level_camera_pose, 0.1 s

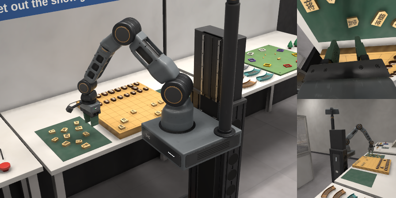R -296 893 1620, 1 100 0, -67 1 75, 41. Base. Camera 968, -1 44 90, 100 3 0
R426723655501600500433501575041 B500500500

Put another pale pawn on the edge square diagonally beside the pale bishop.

R419729655501600500431501572041
